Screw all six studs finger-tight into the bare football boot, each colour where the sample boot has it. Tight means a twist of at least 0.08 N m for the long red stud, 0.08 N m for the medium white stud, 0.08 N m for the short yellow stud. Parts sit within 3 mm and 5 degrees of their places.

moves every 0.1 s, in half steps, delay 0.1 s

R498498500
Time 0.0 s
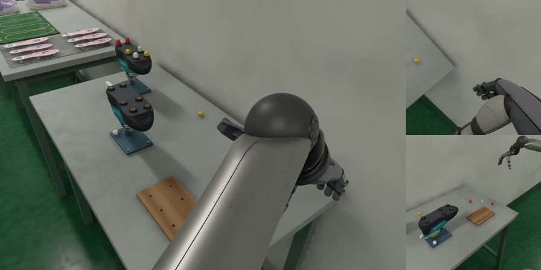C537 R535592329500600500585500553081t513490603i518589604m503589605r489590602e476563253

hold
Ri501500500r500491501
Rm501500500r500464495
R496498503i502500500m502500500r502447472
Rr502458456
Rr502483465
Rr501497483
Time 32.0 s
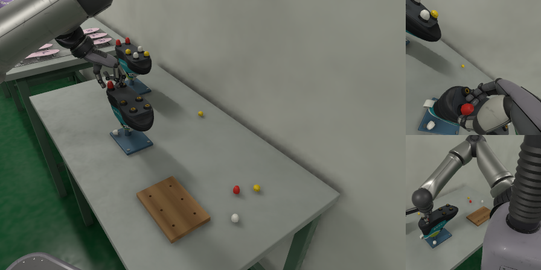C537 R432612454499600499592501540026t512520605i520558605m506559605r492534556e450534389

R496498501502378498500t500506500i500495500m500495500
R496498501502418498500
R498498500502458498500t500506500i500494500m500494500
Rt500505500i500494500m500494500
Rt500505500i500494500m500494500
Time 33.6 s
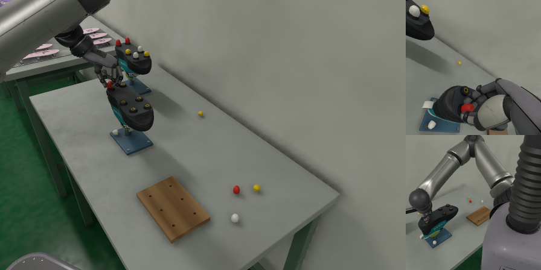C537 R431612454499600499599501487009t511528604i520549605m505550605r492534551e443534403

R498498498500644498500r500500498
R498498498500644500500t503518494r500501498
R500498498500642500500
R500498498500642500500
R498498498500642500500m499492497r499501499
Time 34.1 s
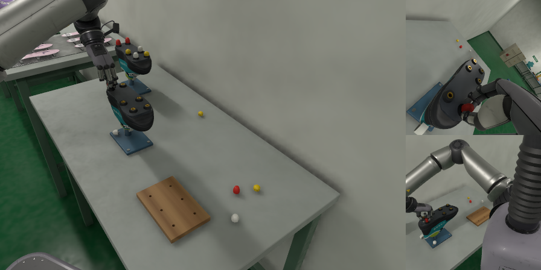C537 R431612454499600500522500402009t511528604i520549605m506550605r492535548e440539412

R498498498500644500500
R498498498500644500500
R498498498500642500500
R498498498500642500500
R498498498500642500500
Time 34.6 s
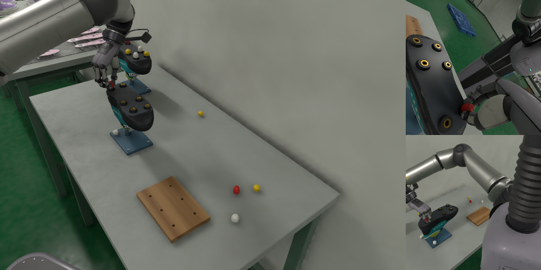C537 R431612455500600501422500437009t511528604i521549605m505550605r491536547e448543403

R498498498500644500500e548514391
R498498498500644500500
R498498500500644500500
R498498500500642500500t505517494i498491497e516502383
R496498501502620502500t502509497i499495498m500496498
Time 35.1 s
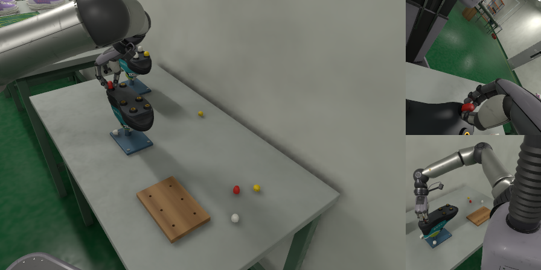C537 R432612455501600499410501543009t511529604i521549605m505550605r491536547e455544378

R496498501502580502500t499500500i500499500m500499500
R496500501502514500500t499498500i500501500m500501500
R498500500500442498500t500498500i500503500m500503500
R498500502500388498500t501497500i500504500m500504500
R498500502500364500500t501494500i500507500m500507500r500499502
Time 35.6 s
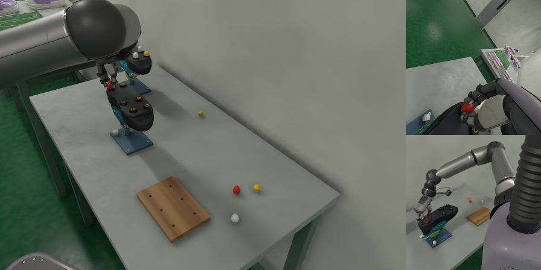C537 R432612455501600500415501553014t511526605i521552605m505552606r491536547e456545377

R496500503500356502500t501495500i499506500m500507499r500499504
R496498501500356502500t501497500i499504500m500504500r500499504
R496498501498356500500m500501500r501499505
R496498499498356500500r501499504
R496498499500356500500r500499503
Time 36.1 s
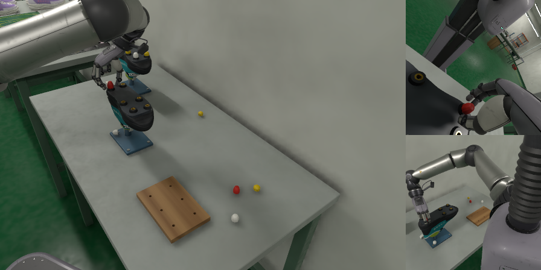C537 R431612455499600500421500438026t512521605i520558605m505559605r492534553e449545402

R498498498500356500500r500500502
R498498498500358498500
R498498500500358498500e466466531
R498496500502358498500
R498498500500356498500
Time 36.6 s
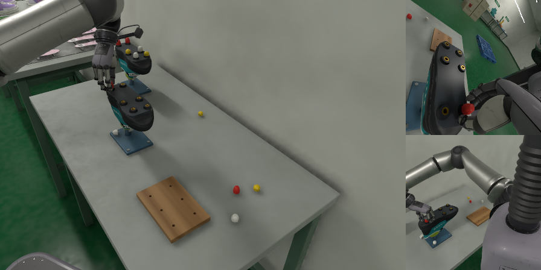C537 R431612454499600500520500402026t512521605i520558605m505559605r492534555e441541411

R498498498500356498500
R498498498500358500500
R498498498500358500500
R498498498500358500500
R498498500500358500500
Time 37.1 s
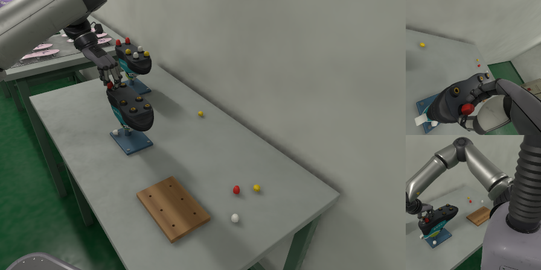C537 R431612454500600500593500464026t512521605i520558605m505559605r492534555e444534403

R498498500500358500500
R498498500500358500500
R496498499500356500500
R496496499502378498500t501506500i500495500m501495500
R496496499502418498500
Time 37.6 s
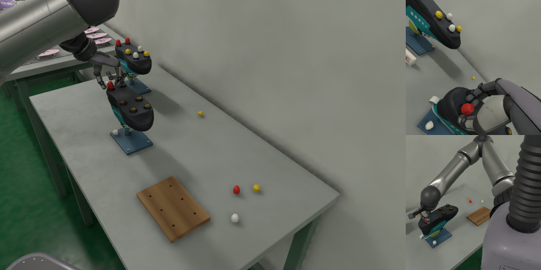C537 R432612454500600499568501574023t512522605i520557605m505558605r492534555e453538378

R498498500502460498500i500495500m500495500
R498500502500484500500t500505500i500495500m500494500
Rt500505500i500495500m500494500
Rt500500499i500494500m500499500
Rt500503499i499499500m500498499
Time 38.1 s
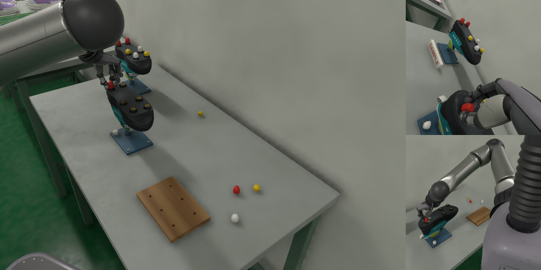C537 R432612454501600500552500585012t513527605i520551606m506551606r492534555e455541373

R498500500500502500500t500510497i499496498m500495497r500500499
Rt501515496i498494498m499493497r500500497
Ri499494498
Rt501513496r500500498
R500498500500526500500r500500498
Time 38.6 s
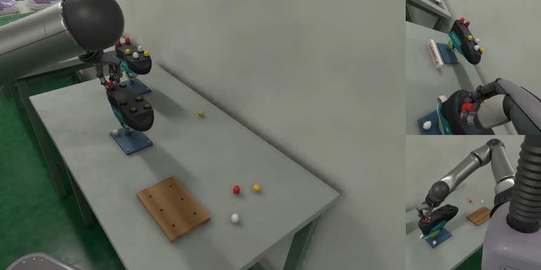C537 R432612454500600500553500585010t513528605i520550606m505550605r492534553e455541373

R500498500500574500500r500500498
R498500502500616500500
R498500502500638498500i498493497r500500498
R500498502500642498500t501514495i498492497r500500498e452480622
R500498500500644498500t502516494m500494497r500500498
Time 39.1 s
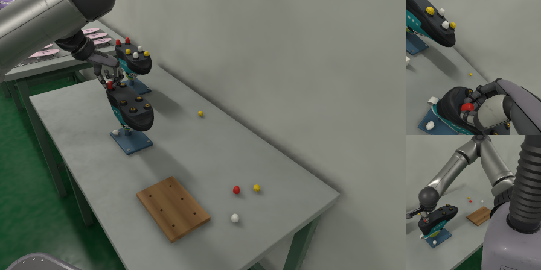C537 R432612454500600500598500520009t512528605i520550605m504549605r492534550e447533394

R500498500500644500500t502518493i498492497r500501498
R500498500500644500500
R500498500500644500500
R500498498500644500500r500501499
R498498498500644500500
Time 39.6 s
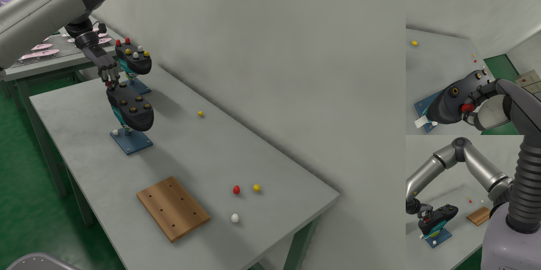C537 R431612454500600500561500421009t511528604i520549605m504550605r492535547e440537410

R498498498500644500500
R498498498500644500500
R497498496500642500500
R497498496500642500500
R498498498500642500500
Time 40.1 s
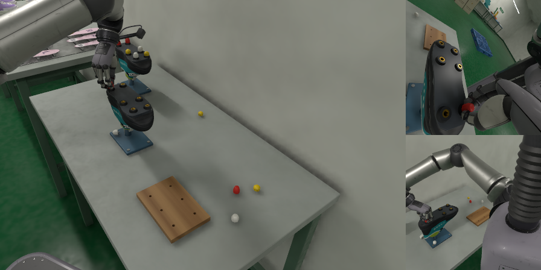C537 R431612455500600500457500410009t511528604i520550605m504550605r492536547e444542409

R498498498500644500500
R498498498500644500500
R498498498500644500500e548514391
R498498498500642500500
R498498500502642500500
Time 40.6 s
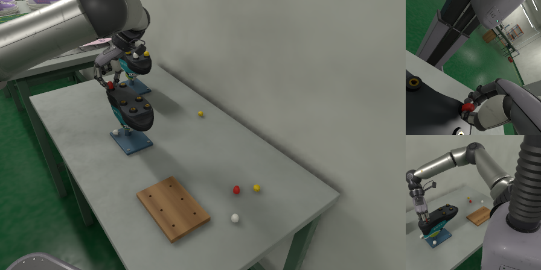C537 R432612455501600500401501510009t511529604i520550605m504550605r492536547e454544388

R498498500502642500500
R496500501502620502500t502508498i499495499m500496499
R496502503502580502500t500499500i500499500m500499500
R498502502500516502500t500498500i500501500m500501500
R500504502498446498500t500498500i500503500m500503500
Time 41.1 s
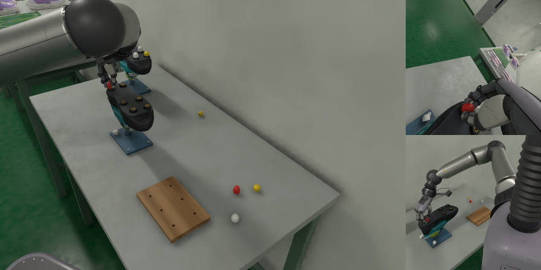C537 R432612455500600500425500566012t511526604i520551605m504551605r492536547e455543371

R500504502498394498500t500497500i500504500m500504500
R498502502500368500500t501495500i500506500m500507500r500499502
R496498501500362502500t501495500i499506499m501507500r500499504
R494496501500362502500t501497500i500504500m501504500r500499504
R496496501500362502500i500501500m501501500r500499505
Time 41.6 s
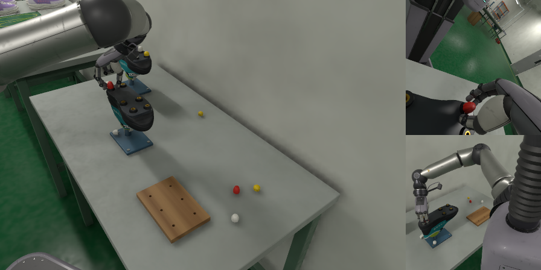C537 R432612455500600501404500472025t512521604i520559605m505559605r492535551e453545392

R496498501500362500500t501499500m500499500r500499504
R498500498500362500500r500499504
R498498498500362498500r500500502
R498498498500362498500
R498498500500362498500
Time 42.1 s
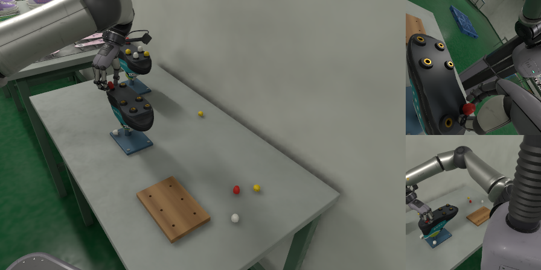C537 R431612455499600501469500405025t512521604i520558605m505558605r492534555e445544409

R498498500500362498500e469466522
R498498500500362498500
R498498498500362498500
R496498499498364500500
R496498499498384500500t500504500i500495500m500496500
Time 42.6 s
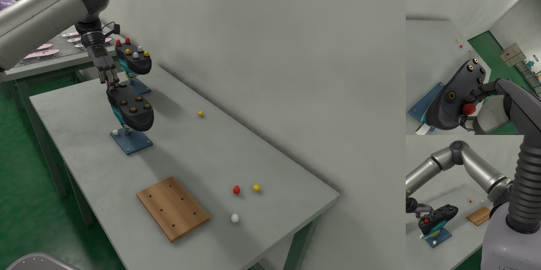C537 R431613454500600500575500434025t512521604i520558605m505558605r492534555e441537410

R496498499500422500500
R498498500500460500500t500504500i500495500m500495500
R498498500t500504500i500495500m500495500
Ri500495500m500495500
Rt500499500i500495500m500495500
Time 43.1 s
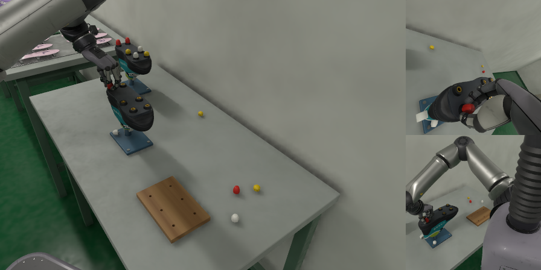C537 R431612454500600499590500456013t513525605i520550606m505551606r492534555e442535406

Ri500494500m501500500
Rt501507499i499497499m500498499
R496498501500522500500t501514496i499496497m500495497r500500498
R496500501500560500500t501516495i498495497m499493497
R498498500500594500500t501512497i499495498m500495498r500500497
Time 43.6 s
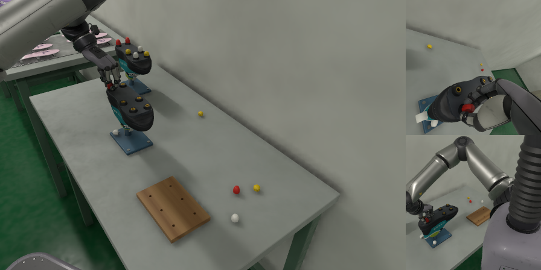C537 R431612454499600500583500444011t512527604i520549605m505551605r492534554e441536408

R498498500500612500500t502511497
R498498500500616498500m500493497r500500498
R498498500500616498500t503513496i498494498m499492497r500500498
R498498500500616500500t503515495i498493498m499491496r500500498
R496498501500618500500r500500498
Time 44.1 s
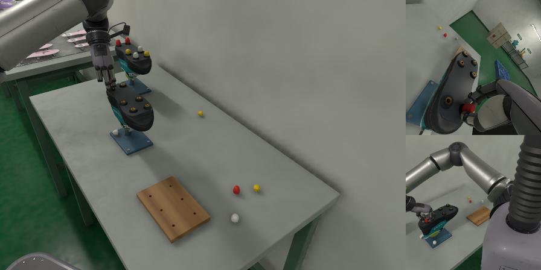C537 R431612454500600500509500400010t511527604i520548605m505552606r492534550e441541412

R496498501500618500500t504515494i499493497r500500498
R496498499500616500500t506515495r500501498
R496498499500594500500
R496498501500556500500
Rt510515495i498495498m499489495r500501499
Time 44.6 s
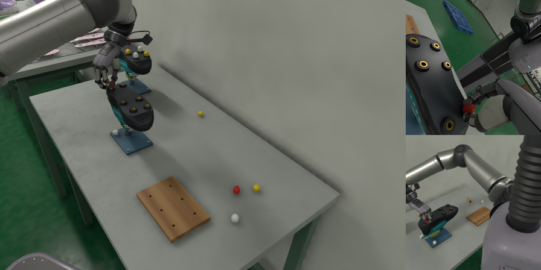C537 R431612455499600500436499423009t507528603i521546604m505552606r492535548e446543406

hold
Rt512515495
hold
R494498501502506500500t513524490i497491496m499484492
R492498501502518500500t514531484i496486494m499480489
